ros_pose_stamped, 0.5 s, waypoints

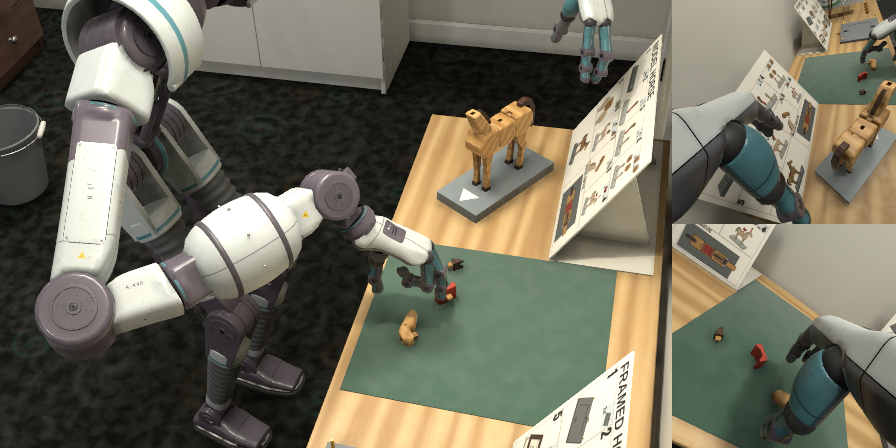R 578 -221 68, 5 0 -100, 99 16 5, 64, tips 22 0 153, 22 115 154, 9 54 93. L 715 336 249, -20 -10 -97, -66 75 6, 119, tips 21 14 152, 30 -130 154, 6 -130 154. Camera 1038 -1330 1290, -35 66 -66, 91 41 -7
right_pose: {position: {x: 0.5780, y: -0.2212, z: 0.0684}, orientation: {x: 0.650, y: 0.760, z: 0.017, w: 0.016}}
right_gripper: {position: 0.0642}
right_thumb: {thumb_x: 0.0216, thumb_y: -0.0001, thumb_z: 0.1529}
right_index: {index_x: 0.0218, index_y: 0.1147, index_z: 0.1542}
right_middle: {middle_x: 0.0090, middle_y: 0.0544, middle_z: 0.0927}
left_pose: {position: {x: 0.7150, y: 0.3363, z: 0.2489}, orientation: {x: 0.353, y: -0.929, z: 0.011, w: 0.114}}
left_gripper: {position: 0.1190}
left_thumb: {thumb_x: 0.0214, thumb_y: 0.0136, thumb_z: 0.1519}
left_index: {index_x: 0.0299, index_y: -0.1296, index_z: 0.1536}
left_middle: {middle_x: 0.0058, middle_y: -0.1301, middle_z: 0.1545}

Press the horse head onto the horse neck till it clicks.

right_pose: {position: {x: 0.5897, y: -0.2451, z: 0.0498}, orientation: {x: 0.699, y: 0.711, z: 0.050, w: -0.047}}
right_gripper: {position: 0.0648}
right_middle: {middle_x: 0.0090, middle_y: 0.0544, middle_z: 0.0928}
left_pose: {position: {x: 0.7151, y: 0.3363, z: 0.2488}, orientation: {x: 0.352, y: -0.929, z: 0.011, w: 0.115}}
left_thumb: {thumb_x: 0.0214, thumb_y: 0.0135, thumb_z: 0.1519}
